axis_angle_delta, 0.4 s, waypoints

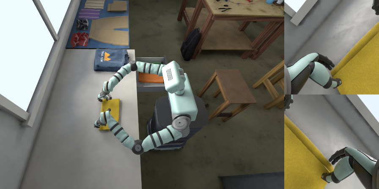R 667 -104 840, -19 0 -98, 98 0 -19, 36, tips 13 14 104, 18 63 105, 4 64 105. L 670 123 841, -19 0 -98, -98 0 19, 36, tips 13 -15 104, 18 -64 105, 4 -64 105. Base. Camera 451 524 1932, -9 -53 -85, -100 7 6

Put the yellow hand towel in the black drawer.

right position: 1.4 0.6 1.4; rotation: 0.13 -0.99 0.00 3.6; thumb: 0.0 0.0 0.0; middle: 0.0 0.0 0.0
left position: 1.5 -0.4 1.2; rotation: 0.00 -1.00 0.00 3.6; gripper: 3.6; thumb: 0.0 0.0 0.0; middle: 0.0 -0.1 0.0
base: 0.0 0.0 0.0
